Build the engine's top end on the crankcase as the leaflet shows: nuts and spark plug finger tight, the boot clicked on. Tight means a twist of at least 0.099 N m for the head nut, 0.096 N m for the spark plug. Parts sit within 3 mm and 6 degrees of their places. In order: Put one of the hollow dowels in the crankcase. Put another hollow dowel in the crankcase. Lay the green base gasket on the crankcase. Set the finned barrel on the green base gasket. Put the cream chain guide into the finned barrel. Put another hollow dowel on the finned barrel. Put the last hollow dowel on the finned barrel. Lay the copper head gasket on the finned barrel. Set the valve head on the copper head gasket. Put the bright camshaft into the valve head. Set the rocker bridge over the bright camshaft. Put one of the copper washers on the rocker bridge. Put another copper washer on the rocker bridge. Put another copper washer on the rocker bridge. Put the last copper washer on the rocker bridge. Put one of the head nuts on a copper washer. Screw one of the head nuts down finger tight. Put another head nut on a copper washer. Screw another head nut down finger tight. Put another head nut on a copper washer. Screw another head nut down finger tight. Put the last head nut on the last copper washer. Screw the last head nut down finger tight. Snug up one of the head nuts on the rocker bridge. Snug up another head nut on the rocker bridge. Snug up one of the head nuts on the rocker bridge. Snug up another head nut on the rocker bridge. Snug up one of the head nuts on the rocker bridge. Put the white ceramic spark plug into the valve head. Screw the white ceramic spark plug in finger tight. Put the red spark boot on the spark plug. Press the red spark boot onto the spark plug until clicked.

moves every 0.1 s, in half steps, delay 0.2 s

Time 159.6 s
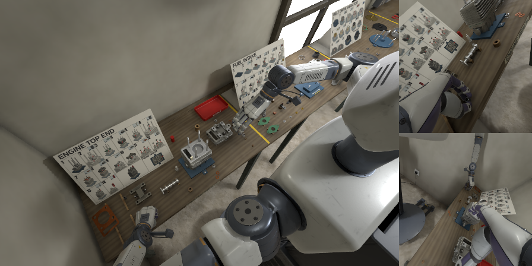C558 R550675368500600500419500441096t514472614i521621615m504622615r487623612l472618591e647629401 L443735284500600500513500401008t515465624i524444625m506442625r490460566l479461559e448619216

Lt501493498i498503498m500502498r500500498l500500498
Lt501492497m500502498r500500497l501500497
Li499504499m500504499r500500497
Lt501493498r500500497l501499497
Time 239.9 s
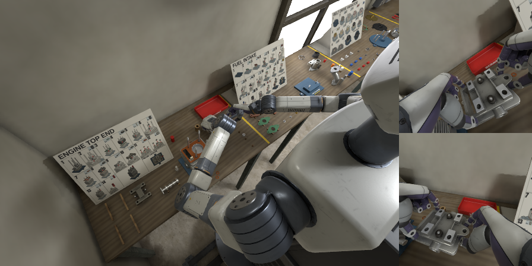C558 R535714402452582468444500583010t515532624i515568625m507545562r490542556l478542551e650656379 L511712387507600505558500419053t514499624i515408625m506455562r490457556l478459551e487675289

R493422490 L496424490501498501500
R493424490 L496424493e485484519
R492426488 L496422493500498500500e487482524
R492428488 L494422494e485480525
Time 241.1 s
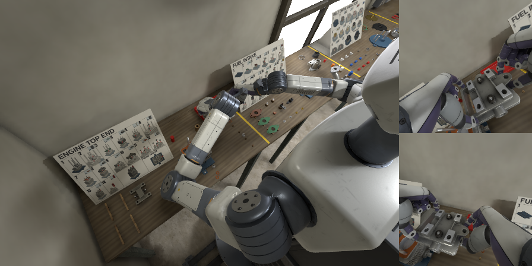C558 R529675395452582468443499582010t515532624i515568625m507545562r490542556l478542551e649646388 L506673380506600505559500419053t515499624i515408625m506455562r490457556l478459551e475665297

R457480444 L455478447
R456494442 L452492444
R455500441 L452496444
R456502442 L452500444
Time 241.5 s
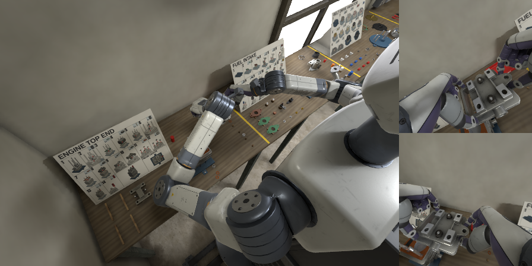C558 R523668387452581467443500582010t515532624i515568625m507545562r490542556l478542551e641650389 L499667371506600505560500420053t515500624i515408625m506455562r490457556l478459551e470664291

R456502442 L455500444
R457502444 L457502444e469492427
R457502447 L459502445e472488427
R461504454 L464504454e477488436
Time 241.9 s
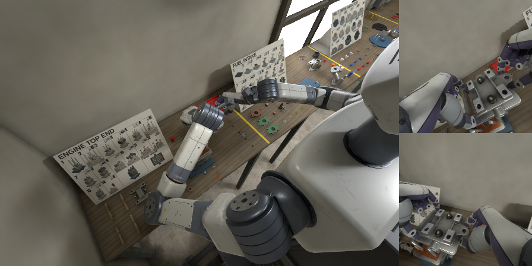C558 R515669378452581467443500582010t516532624i515568625m507545562r490542556l478542551e629657388 L491667362506600505559500420053t515500624i515408625m506455562r490457556l478459551e464664278

R467506460 L470502463
R475506468 L477502473
R484504474e475510494 L482502478
R491504481e484504498 L490502484
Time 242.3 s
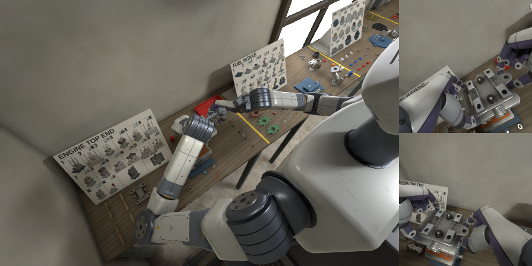C558 R507670368452581467443500582010t515532624i515568625m507545562r490542556l478542551e619662385 L483668352506600505560500420053t515500624i515408625m506455562r490457556l478459551e460662266

R493502487 L495498489
R496500493 L497496494
R499498496
R500498497 L501496499
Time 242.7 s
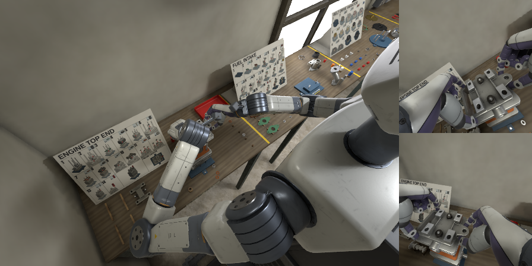C558 R504671364452581467443500582009t515532624i515568625m507545562r490542556l478542551e615664384 L480669348506600505560500420053t514499624i515408625m506455562r490457556l478459551e459661260

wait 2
L501498499
R503500497501498501500 L501500499501498501500
R503504497 L503502497
R503506497 L506504497
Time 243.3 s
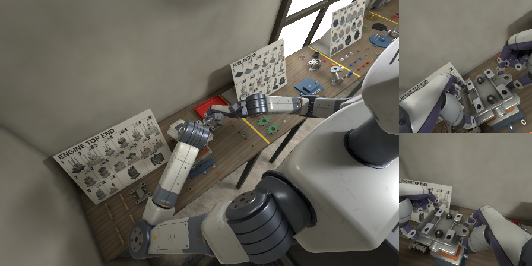C558 R503671363452581467443500582009t515532624i515568625m507545562r490542556l478542551e615664383 L480669347506600505560500420053t515499624i515408625m506455562r490457556l478459551e458661259

R501506499 L504504499501500501500
R501504499 L503504500
R501504499 L501502501
R501504499
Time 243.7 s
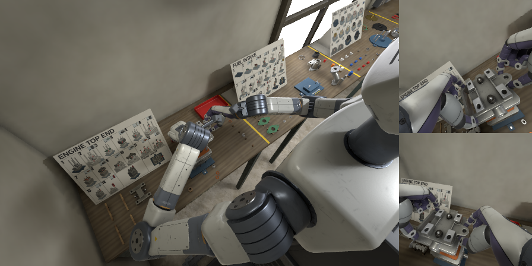C558 R504673363452581467442499582010t515532624i515568625m507545562r490542556l478542551e615664383 L480671347505600505560501420053t515499624i515408625m506455562r490457556l478459551e459661258

L501498501
hold
L501498501
Rt505515495i502483495 L501496501
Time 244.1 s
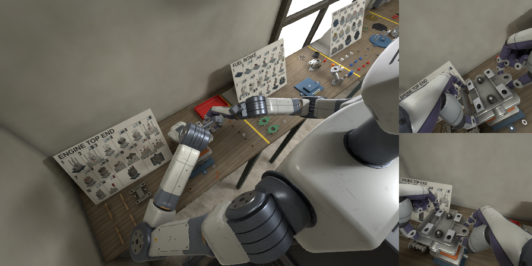C558 R503674363452581467442499582009t515532624i515568625m507545562r490542556l478542551e616665383 L480672347505600506560502420053t515500624i515408625m506455562r490457556l478459551e459661257

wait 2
R501500499 L501496501
R501502499 L503498503
R501504499 L504500502
R501504499 L503502500
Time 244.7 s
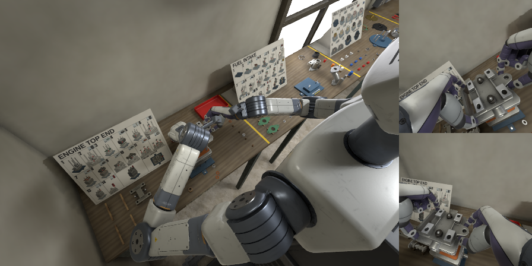C558 R503674363452581467442499581010t516532624i515567625m507545562r490542556l478542551e616665383 L480672347505600506560501420053t515500624i515408625m506455562r490457556l478459551e459661257

R501506499 L503502500
R501506499 L503502500
R501506499 L503504500
R500506500 L503504500
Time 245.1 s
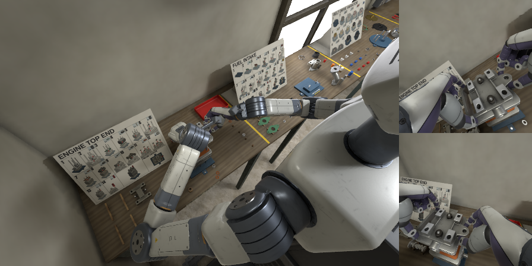C558 R503675363452581467442499581010t516532624i515567625m507545562r490542556l478542551e616665382 L480673347505600506560501420053t514499624i515408625m506455562r490457556l478459551e459662257

R499506499 L503504500
R500506497 L503504500
R500504497 L501502499
R500502500 L501500499
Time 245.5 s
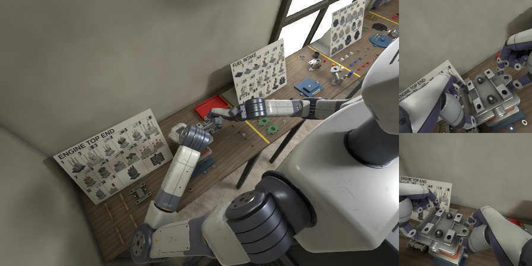C558 R503677363452581467442499581010t516532624i515567625m507545562r490542556l478542551e617666382 L480674347505600506560501420053t515499624i515408625m506455562r490457556l478459551e460662256

hold
hold
hold
R501500499 L501500499
R501502499 L501502499
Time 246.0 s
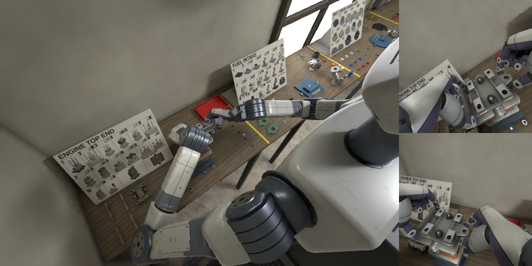C558 R503677363452581467442499581010t516532624i515567625m507545562r490542556l478542551e617666381 L480675347505600506560502420053t515499624i515408625m506455562r490457556l478459551e460662256

R500508497 L503508500
R500512497500502500500 L501512501501500499500
R500518497 L501518501
R499520496 L501520501
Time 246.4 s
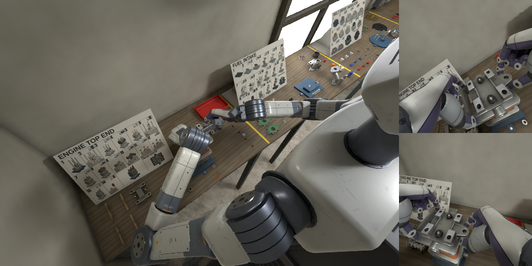C558 R503679363452581467442499581010t516532624i515567625m507545562r490542556l478542551e618666381 L480677347505600506560502420053t515499624i515408625m506455562r490457556l478459551e460662255

R500524497 L500522500
R501524499 L500522500
R503528500 L501524499
R503526500 L501524499
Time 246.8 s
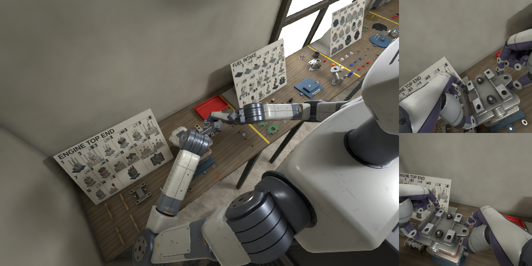C558 R503682363452582468443499582010t516532624i515567625m507545562r490542556l478542551e619667379 L480680347506600506560501420053t514499624i514408625m506455562r490457556l478459551e461663253

R501528499 L501526499
R501524499t504515495e506502497 L501522501
R501522499 L501520501
R501518499 L501518499
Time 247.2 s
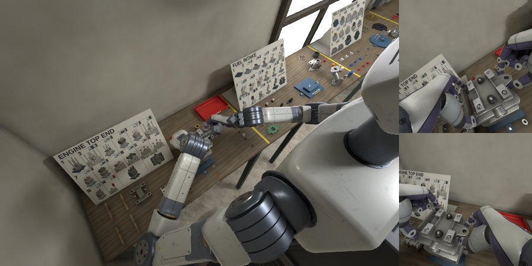C558 R504689363452581467443499582010t516532624i515567625m507545562r490542556l478542551e621669377 L480686347506600506559501420053t515499624i515408625m506455562r490457556l478459551e463664250

R501518499 L501516499
R500514497 L501512499
R500510497 L501510499
R500508497 L503508500
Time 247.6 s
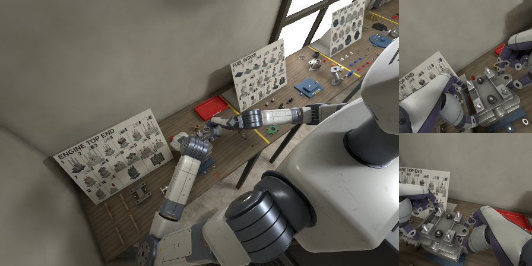C558 R504693363452581467443499582010t516532624i515567625m507545562r490542556l478542551e622669377 L480691347506600506559501420053t515499624i515408625m506455562r490457556l478459551e464665249

R501506499 L503506500
R501504499
L503500500
R500498497
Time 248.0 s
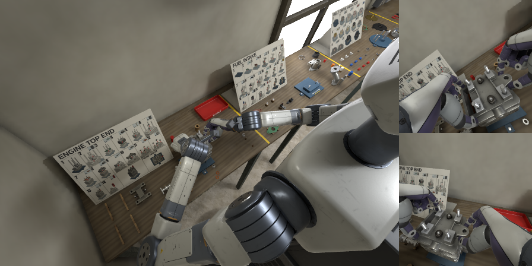C558 R504695363452581467443499582010t516532624i515567625m507545562r490542556l478542551e622670376 L480693347506600506560501420053t515499624i515408625m506455562r490457556l478459551e464665248

hold
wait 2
R500498497
L503496500
R500500497 L503498500
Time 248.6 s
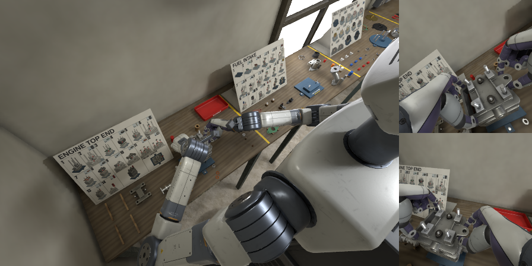C558 R504695363452582468443499582010t516532624i515567625m507545562r490542556l478542551e622670376 L480693347506600506560501420053t515499624i515408625m506455562r490457556l478459551e465666248

R499500496 L503500500
R499502496 L503502500
R500502497 L501502501
L501502501
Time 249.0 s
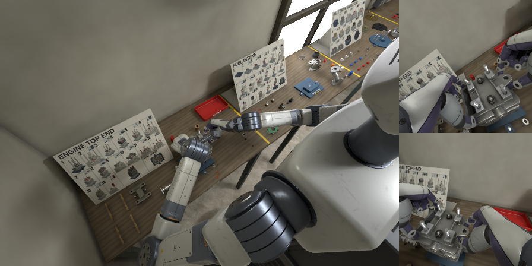C558 R503696363452582468443499582010t515532624i515567625m507545562r490542556l478542551e622670375 L480694347506600506560502420053t515499624i515408625m506455562r490457556l478459551e465666248

R501502499 L501502501e496496501
R500502497t503515496i503482495
R500502497 L503498500
R500504497t500512496i502486496r500501500 L503500500t502461494i503537494
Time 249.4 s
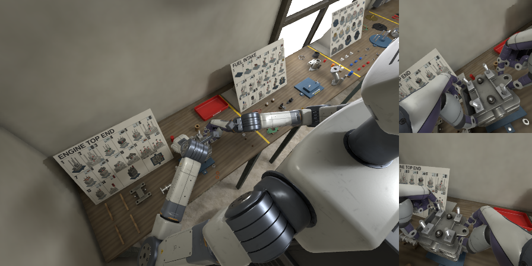C558 R503696363452581468443499582006t516534623i515565625m507545562r490542556l478542551e622670375 L480695348506600506560502420049t515497624i515411626m506455562r490457556l478459551e465666247

R499508499500500497500t501514496
Rt500510497 L494518503t500486495i501507498
Rt501509497i502489497 Lt500498499i500499501
Rt501511497 L494506500t501502500
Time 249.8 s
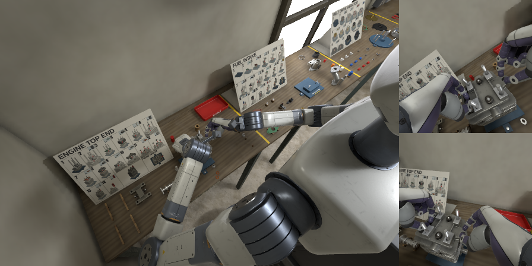C558 R504693364450581469443497582000t516539622i516560624m507545563r490543556l478542551e623670376 L482693347506600507560502420000t517462620i518446621m506455562r490457556l478459551e464665248

R492502500500500500500t501511496i502489496 L494500500
Ri502489496 L494500500500500500500
hold
hold
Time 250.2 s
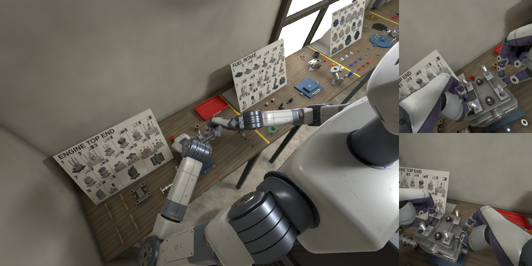C558 R504693364451581468443497582000t515539622i516560624m507545562r490543556l479542551e622670376 L481694348505600507560502420000t518461619i518446621m506455562r490457555l478459551e464665248

Ri500498500
R497506506 L499504501
hold
hold
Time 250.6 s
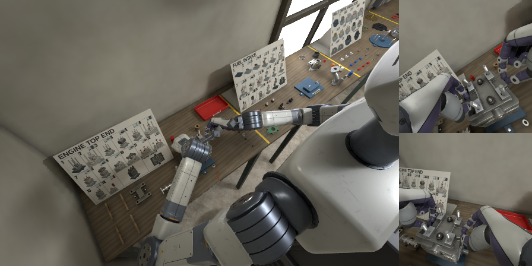C558 R503693363451581468442497582000t513539622i518551621m507545562r490543556l479542551e622670376 L480694348505600507560503420000t518461619i518445621m506455562r490457555l478459551e464665248

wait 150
R497502506 L497498503
R497488506e499482499 L497486503e500482500
R497470506e497464500 L499468501e500464500
R497450506e497450503 L499450501e499450501
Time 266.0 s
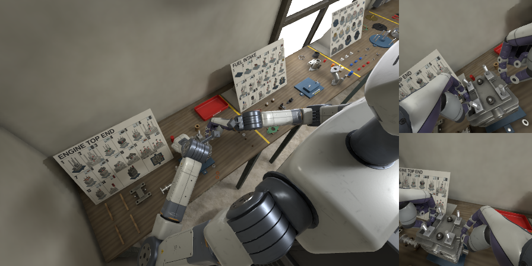C558 R504693363451581468442497582000t514539622i517551622m507545562r490543556l479542551e622670376 L480694348505600507560502420000t518461619i518445621m506455562r490457555l478459551e464665248

R501446499t503510497i501494498e497452503 L501444499t497533503i497467501m500502512r500503511l501502509e497452503
R501448499t501496503i499507503m499498509r500497507l500498506e499454501 L501446499t497530498i498470495e500454503
R500452500t501497503i499505503m499498512r500497510l500497509e499454499 L500450500i498478493e500454500
R500458503t501499502i499503502e501454499 L499458501t499507494i500496492e501454499
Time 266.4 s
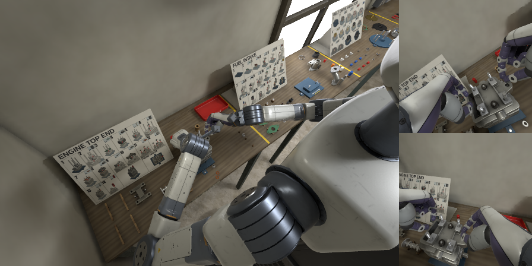C558 R503685364451581468443497582000t514542621i517552622m507545562r490543556l479542551e622662376 L480686348506600507560502420006t518468621i517438623m506456565r490458558l479460553e464658248

R501468501t500503501i500498501e504456496 L499468501t500497491i500503493e503456497
Rt500504500i500496500 Lt500495491i500505492
Ri500496500 Lt500493492i500504494
Rt500501500i500496500 Li501504497
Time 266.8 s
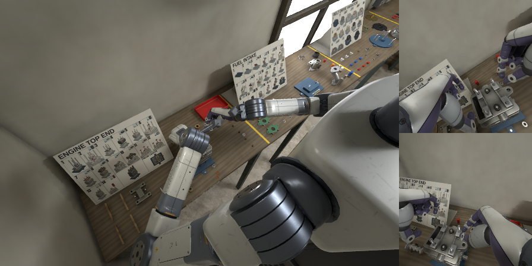C558 R503677364451581468443497582000t515540624i516556625m506543574r490540566l479539560e622654376 L480677348505600507560502420037t516489615i516418614m506457574r490460566l479461560e464649248

Rt501507498i501493498m500500499r500500499l500501499 Lt501496498i501504499
Rt502515495i503486495m500500497r500500497l501500497 Lt501495499i501505500
Rt502520492i503482492l501500497 Lt501495500i500505500
Rm501500497r500500497l501500497 Li500505500
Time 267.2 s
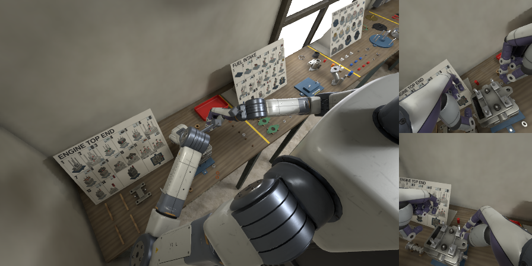C558 R503676364451581468443497582000t515542625i516553626m506543574r490540565l479539559e622652376 L480677348505600507560502420026t516482607i517425608m506457574r490460566l479461560e464648248

Ri500483492m501500497r500500497l501500497 Li500505500
Rt502516494i497485493m500500497r500500497 Lt500499500i500505500
Rt504510496m500500497r500500497l500500498 Lt500499500i501505500
Ri496494497m500500497r500501497l500500498 Lt501497500i501505500
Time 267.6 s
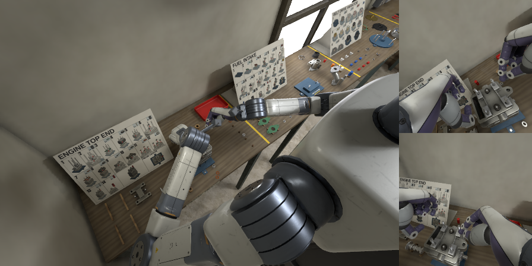C558 R503676364451581468443497582000t512552621i522545623m507543570r490540561l480539555e622652376 L480677348505600507560502420018t517477607i517431608m506457574r490460566l479461560e464648248

Rm500500497 Lt501496500i501505500
Ri497494497m500500497r500501498l500501498 Lt500496500i500505500
Ri501493496m500500497r500501498 Lt500496500i500505500
Rm500500497 Lt500496500i500505500
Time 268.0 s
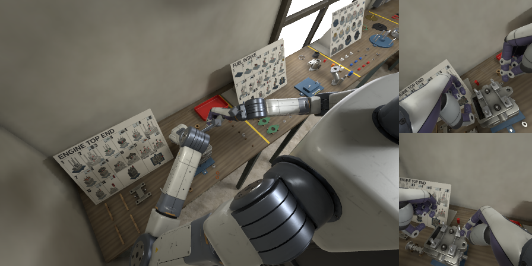C558 R503676364451581468443497582000t508553620i518544622m506545567r490541558l479539553e622652376 L480677348505600507560502420012t517474607i518437608m506457574r490460566l479461560e464648248

Rm500500497r499501499l500501499 Lt500496500i500505500
Ri501494497m500500497r499501499 Lt500496500i500505500
Lt500496500i501505500
Rr500501499l499501500 Lt500496500i501505500
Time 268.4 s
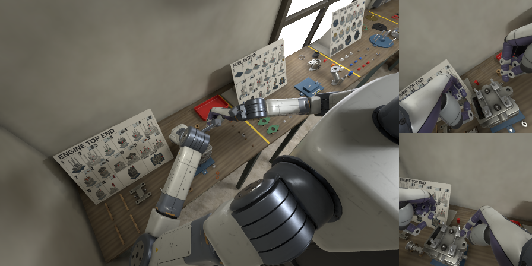C558 R503676364451581468443497582000t508552620i518543621m506546566r490542557l479541551e622652376 L480677348505600507560502420004t517469607i518443608m506457574r490460566l479461560e464648248

Lt500496499
Rl500501500 Lt500496499
R503500500501498499500 L496500496499500501500t500496500
R510500504503494497500 L489500486497500503500t500497500
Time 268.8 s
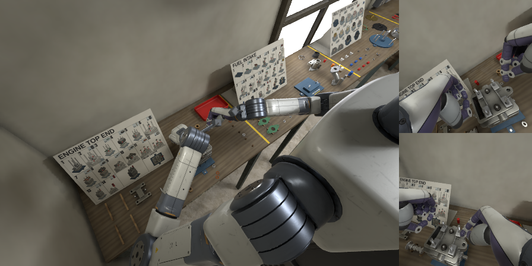C558 R503676364451581468443497582000t508552620i518543621m506546565r490543556l478542551e622652376 L480677348505600507560502420000t517465607i519448608m506457574r490460566l479461560e464648248

R518500510507488496500 L478500474493500507500t500496500
R527500513510484493500 L470502463490502510500t500495500
R535500516514480492500 L460504452490502513500t501494496i501507495m500500499r500500499l500500499
R542498521516476490500 L450508442487502515500t502487491i502514490m500500497r500500497l500500497
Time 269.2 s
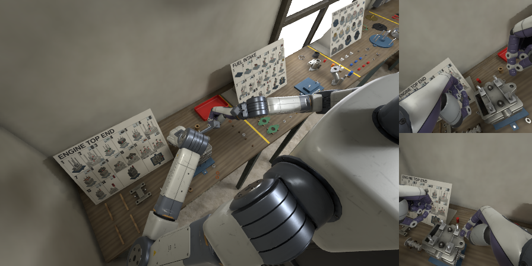C558 R505676365453583468440496580000t508552620i518543621m506546565r490543556l478542551e624651378 L478677346503600505560502420000t517461607i519448608m506457574r490460566l479461560e463647246

R546502525517472489500 L443516435485500517500t503482487i504518486
R546506525519468488500 L443528435485500517500m500500497r500500497l500500497
R546514525520468486500 L449546438487502515500m500500497r500500497l500500498
R543518522520468486500 L459564445488502514500m500500497r500500497l500500498
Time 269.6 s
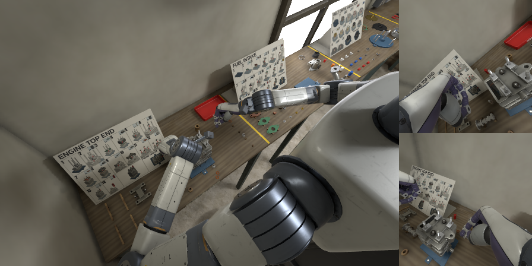C558 R514677369465589471426492567000t508553620i518543621m506546565r490543556l478542551e630644384 L468679333493600496559501419000t517459606i520450607m506457572r490460564l479461557e459640238

R541524519519468488500e525452529 L471580458493500510500m500500497r500500497l500499498e505486468
R539530518519466488500 L482592473m500500497r500500497l500499498
R538534519521466488500 L490598484499500501500m500500497r500499497l500499498
R535538519521468488500 L496602493m500500497l500499498
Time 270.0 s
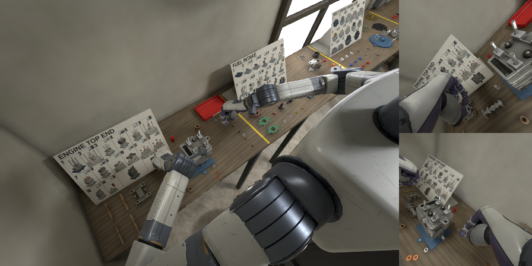C558 R523681373478595477413491549000t508553620i518543621m506546565r490543556l478542551e636635390 L460691323485598489558500419000t517459606i520450607m507457568r490460560l479460554e459635229

R532540519519468488500 L496594493m500500497r500499498l500499498
R531540520519468488500 L495584491m500499498r500499499
R528536518519470488500 L495568491r500499499l500499499
R524534513517474489500 L496556493m500499499r499499499
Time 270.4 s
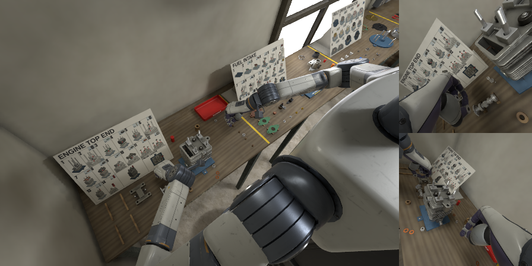C558 R530688378490599487404494528000t508553620i518543621m506546565r490543556l478542551e638628393 L459710322485598489558499419000t517459606i520450607m507457564r490459557l479459552e463639228

R521530510513478490500 L497540497m500499499r499499499
R517524509510482493500 L499528499r500499499
R513516507509486495500 L500516500
R508510503506490497500 Lr500499500
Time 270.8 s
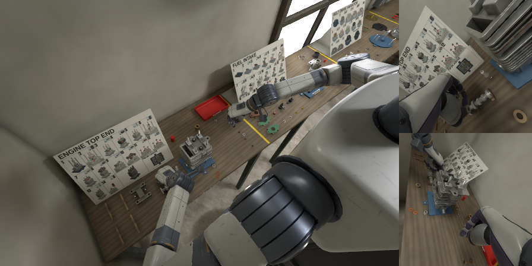C558 R534695381498600496401498511000t508553620i518543621m506546565r490543556l478542551e638625395 L458720320485598489558500419000t517459606i520450607m507455563r490458556l478458551e467643228

R504504502
R501504499501498499500
R500502500
hold
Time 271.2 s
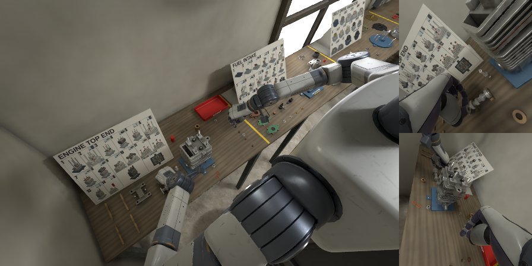C558 R536696381499600500400500505000t508553620i518543621m506546565r490543556l478542551e638624396 L458721320485598489558500419000t517459606i520450607m507455562r490457556l478458551e468644228

hold
Lt502486490i503514490
Lt503487495i502511498m500500501
Lt501502511i497491515m500500502r500501501l500501500
Lt499528519i495461519m500502506r500502504l500501502
Lt497548514i496447511m500501509r500503505l501502505
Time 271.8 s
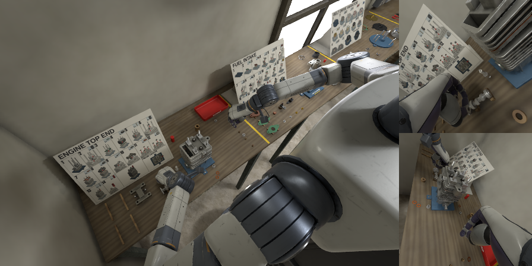C558 R536697381500600500400500505000t508553620i518543621m506546565r490543556l478542551e638624396 L458721320485598489558500419000t517459607i519450608m507455563r490457556l478458551e468644228

Lt498546505i498463502m500501505r500501505l501502507
Lt499525498i501483497m500500506
Lt500511497i501493498r500500502l500501504
Lr500500502
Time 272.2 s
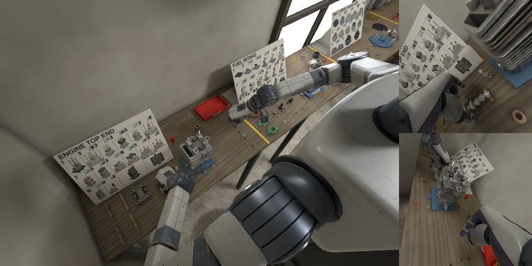C558 R536697381500600500400500505000t508553620i518543621m506546565r490543556l478542551e638624396 L458721320485598489558500419057t515501626i514401626m507456571r490460561l479460556e468644228

Lr500500502
Lr500500502
Lr500500502
hold
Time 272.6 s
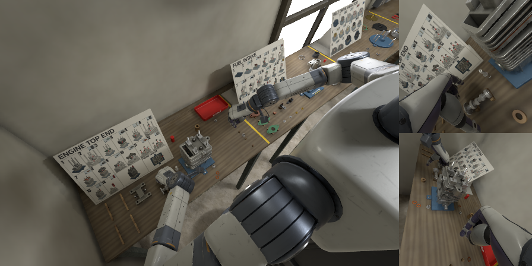C558 R536697381500600500400500505000t508553620i518543621m506546565r490543556l478542551e638624396 L458721320485598489558500419072t515512623i515394624m507457574r490460565l479461560e468644228

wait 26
L500506500t500487502i500512502
L501510501t500482502i500517502
L503518500t500484501i500515501
L503522497t500488500i500511500
L502528496t500488500i500511500
